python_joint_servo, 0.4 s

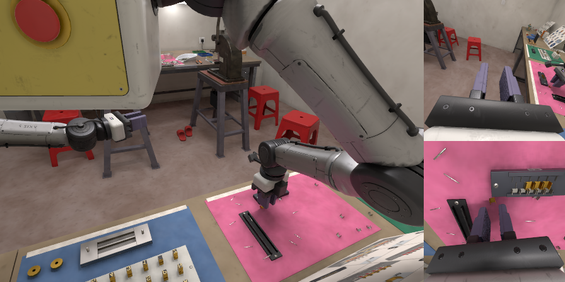R joints -40 41 1 111 33 -67 -14, 168 -426 40, 0 0 -100, 47 -88 0, 18. L joints 28 32 -85 107 -83 -25 116, 371 -43 221, 55 -83 0, -83 -55 0, 24. Torso joints 545. Base. Camera -339 -189 554, 86 -11 -51, -10 -99 3
right.servo_j([-0.693, 0.710, 0.013, 1.932, 0.581, -1.174, -0.248])
right.gripper.move(0.018)
left.servo_j([0.486, 0.559, -1.483, 1.873, -1.449, -0.431, 2.025])
left.gripper.move(0.024)
torso.move(0.545)
base.move(0.000, 0.000, 0.000)

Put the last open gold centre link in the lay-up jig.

right.servo_j([-0.683, 0.711, -0.011, 1.901, 0.576, -1.145, -0.282])
left.servo_j([0.486, 0.558, -1.483, 1.873, -1.449, -0.432, 2.024])
